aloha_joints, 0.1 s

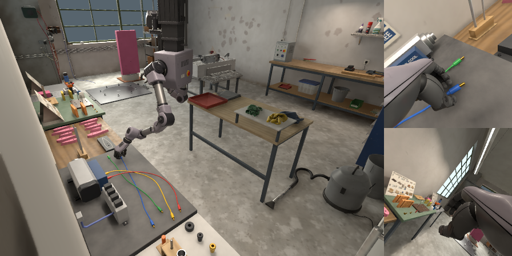R joints 0 1 128 0 -50 0, 538 -275 385, 66 -1 -75, 75 1 66, 37, tips 15 21 125, 23 73 125, 5 73 125, -11 40 66, -27 38 59. L joints -37 22 95 -24 -45 90, 223 468 23, 5 -3 -100, -53 -85 0, 26, tips 15 -25 124, 22 -67 125, 5 -66 126, -11 -40 66, -27 -38 59. Torso joints 638. Base. Camera -829 1405 989, 38 -79 -48, -90 -44 1
[-0.642, 0.379, 1.665, -0.423, -0.785, 1.575, 0.27, 0.015, -0.025, 0.124, 0.022, -0.067, 0.125, 0.005, -0.066, 0.126, -0.011, -0.040, 0.066, -0.027, -0.038, 0.059, -0.003, 0.025, 2.237, 0.008, -0.871, 0.005, 0.38, 0.015, 0.021, 0.125, 0.023, 0.073, 0.125, 0.005, 0.073, 0.125, -0.011, 0.040, 0.066, -0.027, 0.038, 0.059, 0.638, 0.000, 0.000, 0.000]

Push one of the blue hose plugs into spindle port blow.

[-0.627, 0.368, 1.629, -0.440, -0.762, 1.582, 0.20, 0.015, -0.029, 0.124, 0.022, -0.062, 0.125, 0.005, -0.061, 0.125, -0.012, -0.040, 0.066, -0.027, -0.037, 0.059, -0.003, 0.025, 2.236, 0.008, -0.871, 0.005, 0.39, 0.015, 0.020, 0.125, 0.022, 0.073, 0.125, 0.005, 0.073, 0.125, -0.011, 0.040, 0.067, -0.027, 0.038, 0.059, 0.638, 0.000, 0.000, 0.000]
